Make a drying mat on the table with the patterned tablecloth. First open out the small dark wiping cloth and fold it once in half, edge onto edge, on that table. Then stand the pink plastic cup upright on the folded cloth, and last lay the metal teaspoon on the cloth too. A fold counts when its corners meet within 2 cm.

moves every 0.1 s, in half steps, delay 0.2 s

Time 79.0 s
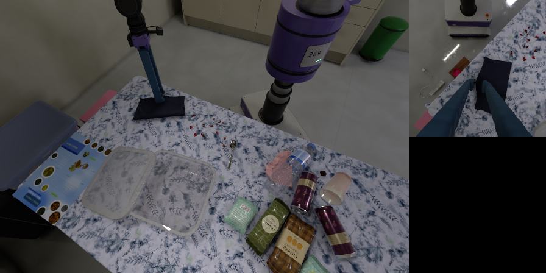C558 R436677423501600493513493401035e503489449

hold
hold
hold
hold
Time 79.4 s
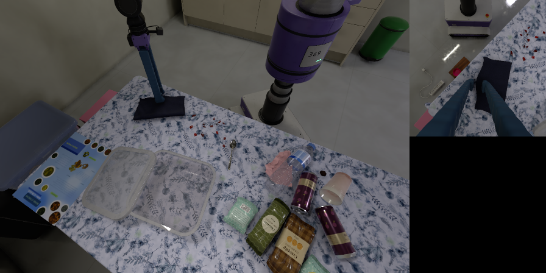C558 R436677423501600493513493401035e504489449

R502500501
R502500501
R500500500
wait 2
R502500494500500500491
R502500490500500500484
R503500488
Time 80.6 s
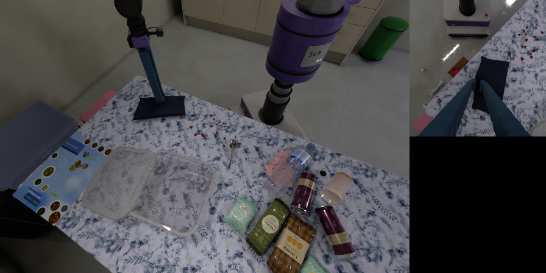C558 R437677420501600493513493401013e504489447

R501500498
R500500500500500500495
R500500500500500500495
hold
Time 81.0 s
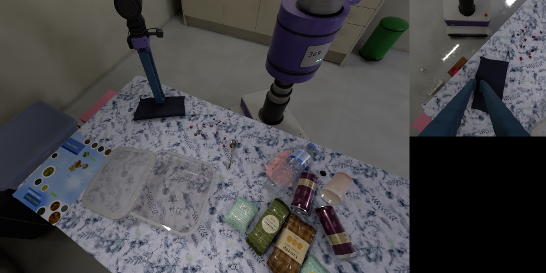C558 R437677419501600493513493401001e504489447

hold
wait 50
R500486500
R498472499
R497468497502498501500
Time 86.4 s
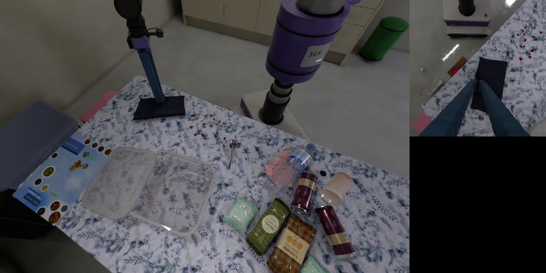C558 R437677419501600493513493401001e504489447

R493474495502494501500
R491484496500490500500
R487496499500486500500
R489510500
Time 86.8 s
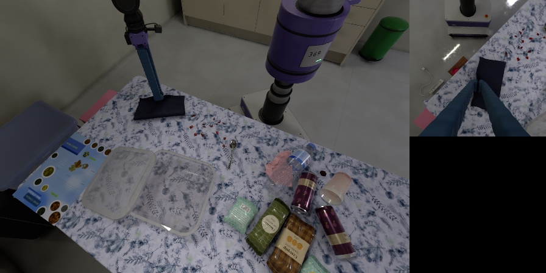C558 R436671418501600493516493401001e506486447

R496518500
R497520501
R499520502
R499514502
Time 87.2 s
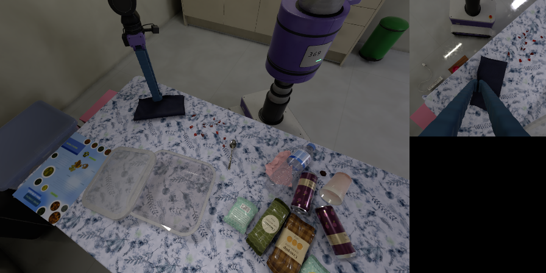C558 R434674418502600493521493402001e504490446

hold
hold
hold
R499484497500498500500
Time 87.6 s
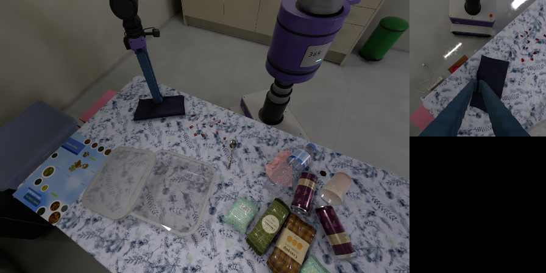C558 R434676419501600493521493402001e503491446

R498470493
R496470490500496500500
R493484491501492498500
R492502493
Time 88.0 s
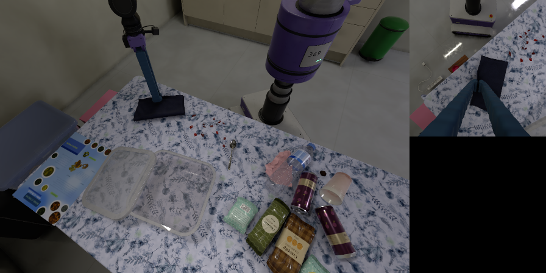C558 R434672418501600493522493403001e505488446

R495514496500496500500
R498522499
R499524502
R499514504
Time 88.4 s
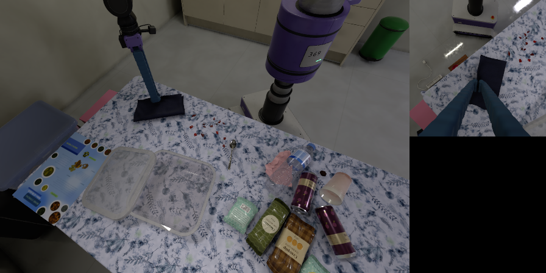C558 R432674416502600494526493404001e503492445

hold
R502500501
hold
hold
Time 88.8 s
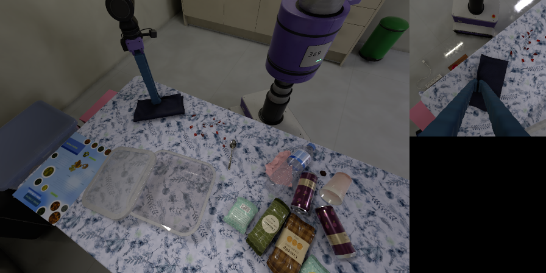C558 R432676417502600494526493404001e503493445

R500500506500500500511
R498500510500500500527
R496498516
R495496517500500500516
